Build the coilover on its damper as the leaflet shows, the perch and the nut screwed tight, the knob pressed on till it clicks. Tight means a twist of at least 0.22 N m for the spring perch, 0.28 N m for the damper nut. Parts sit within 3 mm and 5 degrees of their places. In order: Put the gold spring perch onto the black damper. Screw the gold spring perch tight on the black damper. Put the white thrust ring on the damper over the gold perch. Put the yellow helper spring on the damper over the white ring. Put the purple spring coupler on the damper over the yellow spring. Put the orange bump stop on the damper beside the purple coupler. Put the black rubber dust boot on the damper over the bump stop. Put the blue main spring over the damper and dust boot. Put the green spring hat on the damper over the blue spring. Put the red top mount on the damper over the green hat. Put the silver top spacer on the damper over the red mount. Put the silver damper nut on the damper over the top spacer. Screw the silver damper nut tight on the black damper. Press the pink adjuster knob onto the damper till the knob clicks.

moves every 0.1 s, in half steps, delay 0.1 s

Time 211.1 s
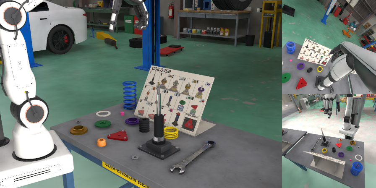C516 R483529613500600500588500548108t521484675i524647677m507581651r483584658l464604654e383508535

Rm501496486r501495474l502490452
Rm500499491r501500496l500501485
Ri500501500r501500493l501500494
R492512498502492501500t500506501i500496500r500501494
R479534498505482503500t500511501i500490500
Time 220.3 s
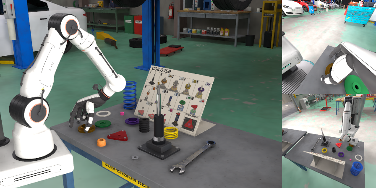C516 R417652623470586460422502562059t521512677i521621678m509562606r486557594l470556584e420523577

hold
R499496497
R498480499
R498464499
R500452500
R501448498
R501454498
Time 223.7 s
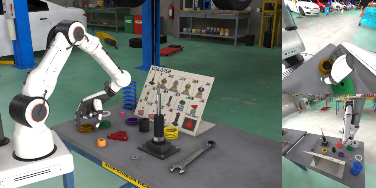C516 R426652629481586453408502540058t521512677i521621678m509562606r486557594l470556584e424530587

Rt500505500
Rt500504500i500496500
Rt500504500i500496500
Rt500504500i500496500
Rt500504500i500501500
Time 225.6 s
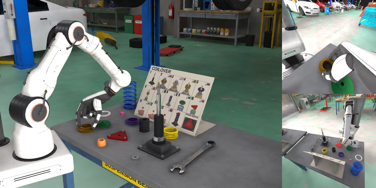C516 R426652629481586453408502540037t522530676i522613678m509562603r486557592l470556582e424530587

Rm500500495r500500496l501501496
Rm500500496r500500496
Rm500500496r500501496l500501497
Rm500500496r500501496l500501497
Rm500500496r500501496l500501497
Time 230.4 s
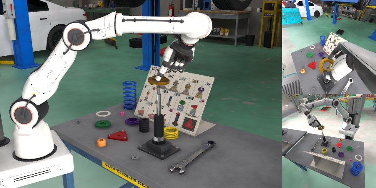C516 R516575569450586508519502598037t521530676i522613678m509564589r486561579l469559572e443526536

R495596502
R496596498
R496594498
R498590499
R500578500
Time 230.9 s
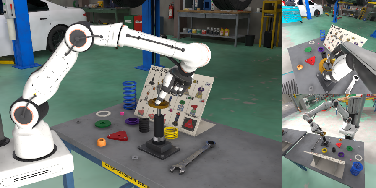C516 R515601569450586508519502598037t521530676i522613678m509564589r486561579l469559572e445528536

R501568498
R500566500
R498566499
R496564500
R496560498
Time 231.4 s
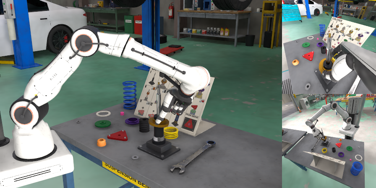C516 R516621569450586508519502598037t521530676i522613678m509564589r486561579l469559572e449532536

R496556498
R498546499
R498534499
R500522500
R498510499
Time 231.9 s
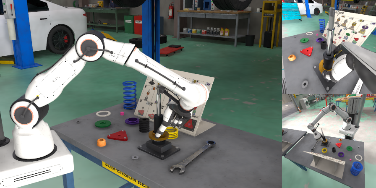C516 R515636569450586508519502598037t521530676i522613678m509564589r486561579l469559572e453536535

R498502499
hold
hold
R497502496498524499500
R494502495498546499500
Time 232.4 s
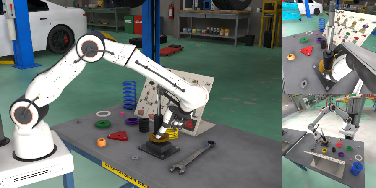C516 R516637569451586509521501598037t522530676i522612678m509564589r486561579l469559572e454537535

R493500492500554500500
R492500494500554500500
R492500494499556497500
R491500495499554497500
R490500497499554497500
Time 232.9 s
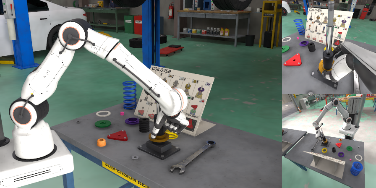C516 R515637569461586532565502576037t522530676i522613678m509564589r486561579l469559572e440525532

R490500497498554499500
R490500497498554499500
R489500499498556499500
R491500500496556498500
R491500500496550498500
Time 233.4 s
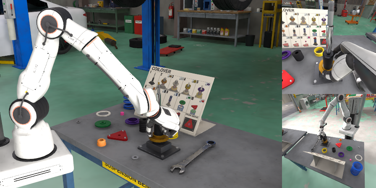C516 R514637569481586548594502534037t522530676i522613678m509564589r486561579l469559572e423515534

R493500501498532499500
hold
hold
hold
Rt500512498i500488499m500500501r500500501l500500501
Rt500499500i500497500m500498507r500499502l501499502
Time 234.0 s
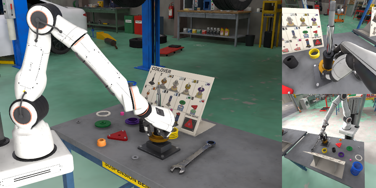C516 R514637569491586550599501515037t522531676i522613678m509564589r486561579l469559572e414512536

Rt499484500i499508500m500501510r500497507l501497506
Rt499478500i499511500m500499513r500497512l501497510
Ri499513500m500499510r500498510l501498508
Ri499510499r500499506l501499505
Ri500502500
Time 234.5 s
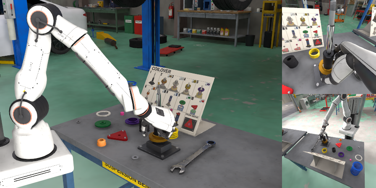C516 R514637569491586549599501516062t521510677i521625678m509562605r486557592l470556583e414512536

Ri500499500r500500501l500500501
Ri500497500l500500501
hold
R500504500503498499500
R502510501505494498500
R496516503508490497500
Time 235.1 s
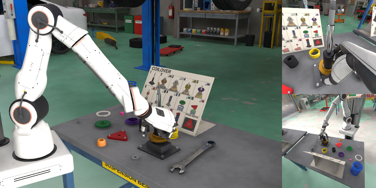C516 R514638569490586550599501517063t521508676i521624678m509562606r486557594l470555585e414512536

R488518505511488497500
R488514493508490497500
R495506475504494500500i501498500
R500500462i501495500
R495502454500498500500i500493501
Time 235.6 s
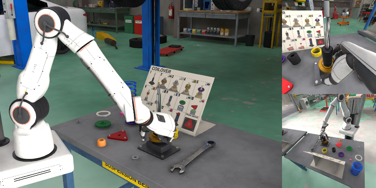C516 R513641567488583555597498525066t521508676i521629677m509562606r486557594l470555585e421514533

R486502454500498500500i500492501
R477500458i500490501
R469500465499496502500i501490501
R462500473i501490501
R486502488499496502500i502490501
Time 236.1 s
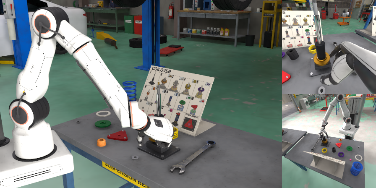C516 R509641555488583555597497526065t521508676i520626678m509562606r486557594l470555585e420515529

R532502508
R568502522501494503500
R581502527i501500500
R584500526i500505499
R582498525499498497500i499506499
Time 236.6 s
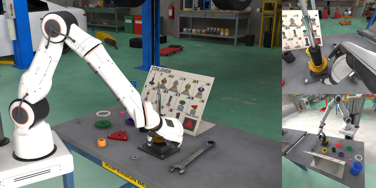C516 R521641559485582555596499529060t521508676i522618679m509562606r486557594l470555585e428518528

R551496520i499505500
R503496511499500497500
R466498509t503503500
R455500512501500498500t504502501
R457500522t505503501
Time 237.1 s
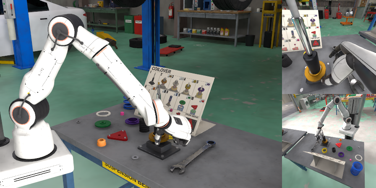C516 R526641562484583554595498531065t518507676i521624678m509562606r486557594l470555585e433521529

R461500531500500500500t505503501
R467498537500498500500t505505501
R476498542t505506501
R477498531t505507501
R467498507500498500500t504508500
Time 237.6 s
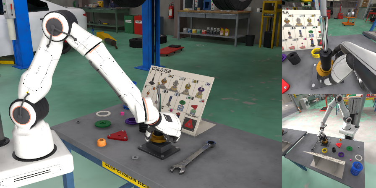C516 R517642570483583553594498533067t522505677i521624678m509562606r486557594l470555585e428517532

R473496483t502507500
R491498466502498501500t498500500
R503498456t497497500
R498498452i500496500
R489498456500496500500i500495500
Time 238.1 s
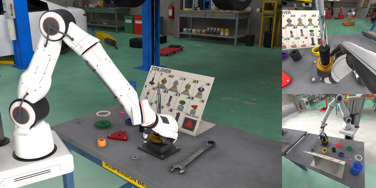C516 R514641564483583553594497534063t522511677i521628678m509562606r486557594l470555585e426517531

R480498460t499499500i501494500
R472498467i501493500
R466498471499498502500
R488500489499496502500i502493500
R530500511500494500500i503493501
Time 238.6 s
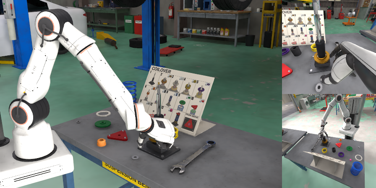C516 R509641553482583553594498535064t521509677i519626677m509562606r486557594l470555585e424516527

R566500530
R579500535500496500500
R581498536i500502500
R579498535499498497500i499504500
R550498529499498497500
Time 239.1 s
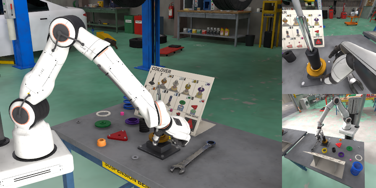C516 R526641561479583552592498539061t521509677i522621678m509562606r486557594l470555585e434522528

R500498513i499502500
R465498506501500498500t503503500
R453500512
R456500520501500498500t505502500
R460498529t505503500
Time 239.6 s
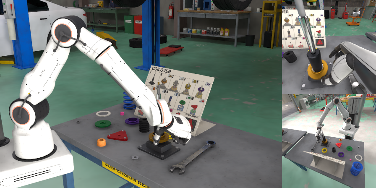C516 R524642564478583551591498541065t518507676i521624678m509562606r486557594l470555585e435522529

R468500535t506504500
R475500539502498501500
R473498529t505507501
R466496505t503509501
R472496481500498500500
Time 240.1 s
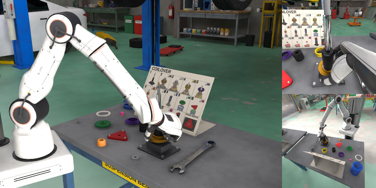C516 R516642571478583551591498542063t524509677i521624678m509562606r486557594l470555585e430519532

R491498466t498500500
R505500460t497497500
R503500456500498500500
R494498456500496500500i501493500
R487498457i501492500
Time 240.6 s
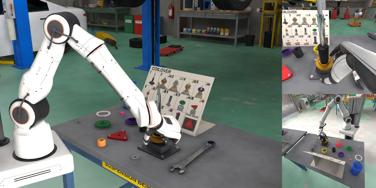C516 R514642562477583551590497544065t522509677i521629678m509562606r486557594l470555585e430519529

R479500459i501491501
R470500466500496500500i502491501
R490500485i502491501
R531500519i503491500
R564500541499494502500
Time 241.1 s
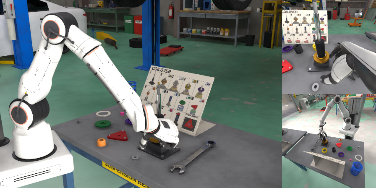C516 R512641553477583551589497545061t522509677i521621678m509562606r486557594l470555585e429519525

R576502545i501499500
R579500544500496500500i500503500
R575500542i499506500
R549498531
R501498512502500496500i499503500
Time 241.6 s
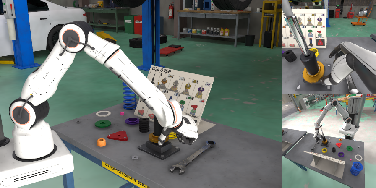C516 R532642564473583549587499549066t519505676i522622678m509562606r486557594l470555585e442527528

R464498504502500496500t503505500
R452498506t505503500
R451500515501500498500t506503500
R454500523t508504501
R461500531500500500500t508506501
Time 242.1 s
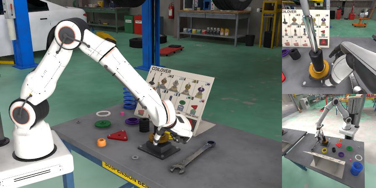C516 R523642566474583549586498550067t518505676i521624678m509562606r486557594l470555585e438524529

R469500538t507508501
R470498527502500501500t505509501
R466496500502498501500t504511501
R472494485t502509501
R483498489t499502500
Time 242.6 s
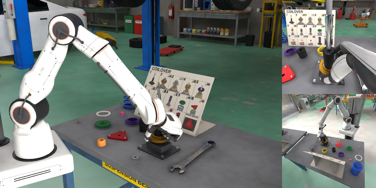C516 R514642570473583549586497552059t525513677i521624678m509562606r486557594l470555585e433520531

Rt497496499
Rt496495499
Ri500496501
R501498489i500495500
R510500473500498500500
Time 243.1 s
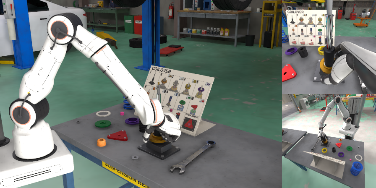C516 R513642569473583549586498552064t522510676i521627678m509562606r486557594l470555585e432520531

R513500462i500494500
R508500455500498500500i500492500
R496498455i500492501
R488498455500498500500i501491501
R479500462500496500500i501490501
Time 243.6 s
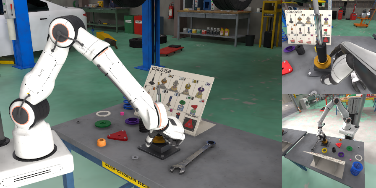C516 R515642559472583549585497553064t521509676i520628678m509562606r486557594l470555585e434522527

R473500465i502490501
R491500486499496502500i502491501
R529502518i503492500
R559502542499494502500i503496500
R566500551i501500500
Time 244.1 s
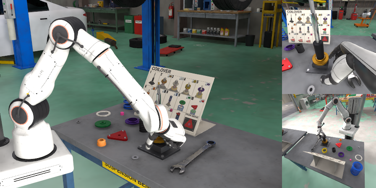C516 R517642556471583548584498554059t521509676i522617678m509562606r486557594l470555585e435523525

R569498550i499506500
R567498549499498497500i499507500
R545498535
R499498511501500498500
R465496497502500496500t503503501
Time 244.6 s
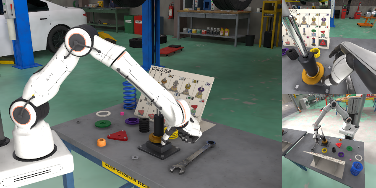C516 R532642566469583546582499557065t519506676i522624678m509562606r486557594l470555585e446530529

R451498499
R451498511501500498500t505502501
R456498520
R463498528502498501500t505504501
R465496536
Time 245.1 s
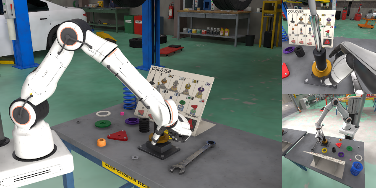C516 R521642568469583546581497558066t520505677i522624678m509562606r486557594l470555585e440525529

R465496524499498502500t505507501
R462496498t504509500
R477498474500498500500
R498500465t498499500
R514500460502498501500t497497500
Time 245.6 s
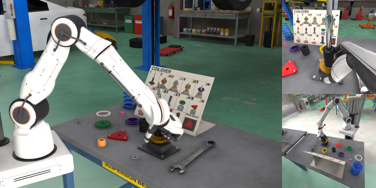C516 R514642568468583546580497560062t525513677i522629678m509562606r486557594l470555585e435522530

R513500455t497497500i499494500
R504500454500496500500i499493500
R494500456i500492500
R486500459
R476500460499496502500i502492501
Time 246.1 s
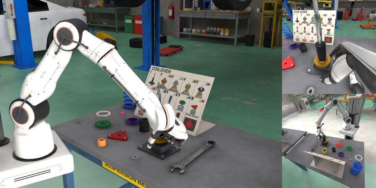C516 R516642557468583546579497561064t521509677i520627677m509562606r486557594l470555585e438524526

R491500486i502492501
R526502523
R553502550499494502500
R562500558
R562496553i500503500
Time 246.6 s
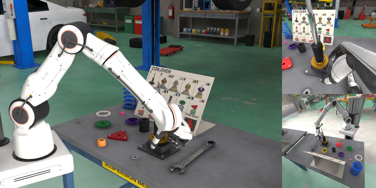C516 R521642559465582545577498563060t521509677i522619678m509562606r486557594l470555585e442527525

R563496556499498497500i500505500
R539498541
R499498515
R465500497502500496500t504504500
R454502498t505503500
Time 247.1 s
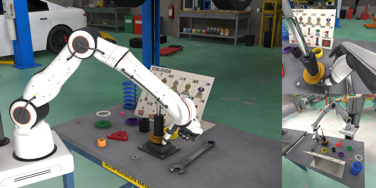C516 R530642567464583543576499566065t517507676i522624678m509562606r486557594l470555585e448532529

R454502505503500499500t506503501
R454502514502500501500t507505501
R456502524
R461502531500498500500t505508501
R464500522
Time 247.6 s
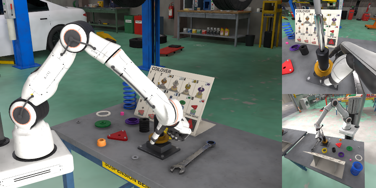C516 R519642570464583543575498567067t522504676i522624678m509562606r486557594l470555585e442527530

R466498496t502509500
R480498474502498501500t501507500
R503498465t498500500
R520500463t497496500i499498500
R520500458500498500500i499495500
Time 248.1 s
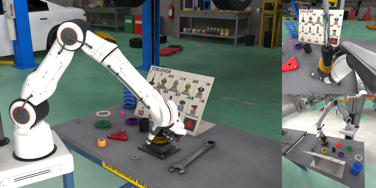C516 R515642566463583543573498568062t524512677i522628678m509562606r486557594l470555585e440525529

R508500455500496500500i499494500
R499498454i500494500
R489498456t499499500
R480498460500498500500i501493501
R493498483500496500500i502493501
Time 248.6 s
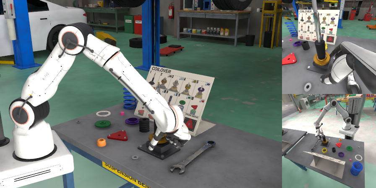C516 R516642554463583542573497569064t522509677i520627677m509562606r486557594l470555585e442528524

R525498525
R550498556499494502500i503495500
R560498566i502499500
R561496564i500503500
R558496567499498497500i499505500
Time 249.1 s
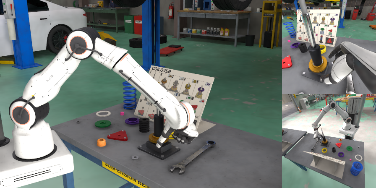C516 R526642563460582541570499571061t521509677i523619678m509562606r486557594l470555585e448532526

R534498547
R495498513501500498500
R464500495
R454502494501500498500t504503500
R452502502t505503500
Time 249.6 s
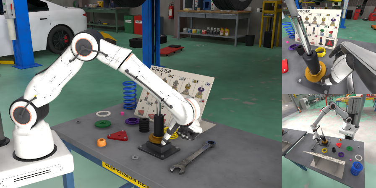C516 R528642568460583539569498573065t518507676i522624678m509562606r486557594l470555585e451534529

R453502512503500499500t506504500
R454500519503500499500t506505501
R458498528500498500500t506507501
R461496518t506508501
R465498493502500501500t506509501
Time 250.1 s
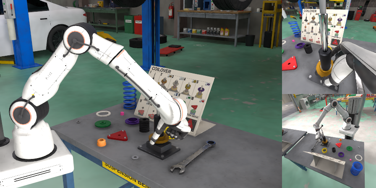C516 R517642571460583538567498574067t520504676i522624678m509562606r486557594l470555585e444528531

R483498473502500501500t504508501
R507498465502498501500t499500500
R523498465t497497500
R521500459499498502500t496496499i499494500
R511500458499498502500
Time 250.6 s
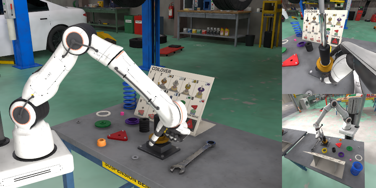C516 R517642564459583539566497575063t523511677i522628678m509562606r486557594l470555585e444529528

R503498456500498500500i500493500
R494498456i500491500
R484500458498496499500i501491501
R483500468i501490501
R488498485i502489501
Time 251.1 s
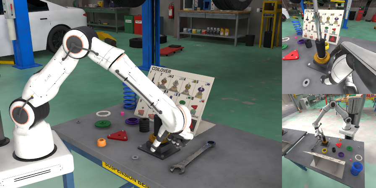C516 R517642553459583538565497576065t521509676i520628677m509562606r486557594l470555585e446531523

R492500498
Ri502492501
Ri503492501
R506500519i503492501
R529502544
R545502564500494500500i503496500
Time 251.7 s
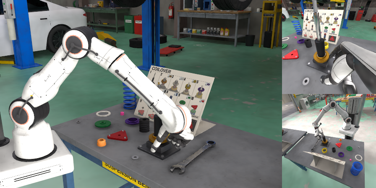C516 R519642553459583538565498576060t521509676i521617678m509562606r486557594l470555585e446531523

R550500569500494500500i502501500
R550498569i500505500
R551496570i498507500
R530496550501498498500
R493498512
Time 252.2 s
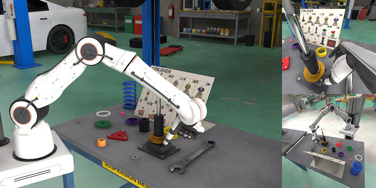C516 R532643571456583536562499578064t520507676i522623679m509562606r486557594l470555585e455538530

R468498492
R457498491501500498500t504502501
R454498498t506501501
R452500506502500501500t509500501
R449500516502500501500t511500501
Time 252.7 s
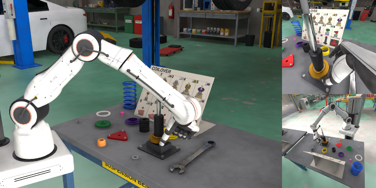C516 R524642569457583535560498580064t516508676i521623678m509562606r486557594l470555585e451535530

R453498525t509503501
R464498522502500501500t509505501
R479498500502498501500t505507501
R491498486t503507501
Rt501505500
